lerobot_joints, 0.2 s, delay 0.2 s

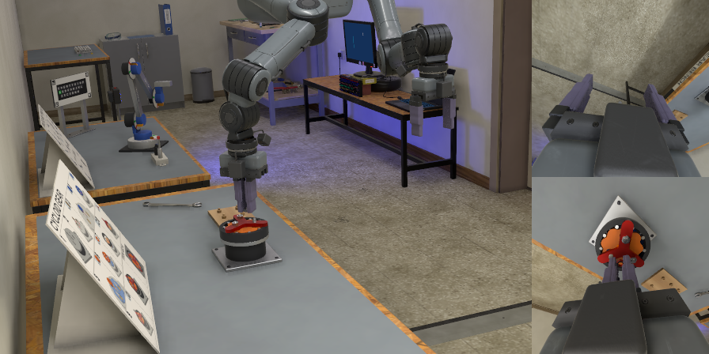R joints 69 -8 100 76 72 -17 -102, 443 -481 970, 0 0 -100, -82 -57 0, 12. L joints 30 -12 -28 76 15 -109 16, 539 -4 1080, 0 0 -100, 0 -100 0, 94. Torso joints 633. Base. Camera 1768 -1245 1488, -82 50 -28, 54 84 -7
{"right_j1.pos": 68.7, "right_j2.pos": -8.3, "right_j3.pos": 100.2, "right_j4.pos": 75.9, "right_j5.pos": 71.9, "right_j6.pos": -17.2, "right_j7.pos": -101.8, "right_grip.pos": 13, "left_j1.pos": 30.4, "left_j2.pos": -12.0, "left_j3.pos": -28.5, "left_j4.pos": 75.9, "left_j5.pos": 14.9, "left_j6.pos": -108.7, "left_j7.pos": 16.2, "left_grip.pos": 100, "t1.pos": 632.7, "forward.pos": 0.0, "left.pos": 0.0, "turn_left.pos": 0.0}

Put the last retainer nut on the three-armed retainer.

{"right_j1.pos": 67.3, "right_j2.pos": -8.1, "right_j3.pos": 98.8, "right_j4.pos": 71.1, "right_j5.pos": 71.0, "right_j6.pos": -17.8, "right_j7.pos": -106.9, "right_grip.pos": 0, "left_j1.pos": 30.4, "left_j2.pos": -12.1, "left_j3.pos": -28.4, "left_j4.pos": 75.9, "left_j5.pos": 14.9, "left_j6.pos": -108.6, "left_j7.pos": 16.2, "left_grip.pos": 100, "t1.pos": 632.7, "forward.pos": 0.2, "left.pos": -0.1, "turn_left.pos": 0.0}
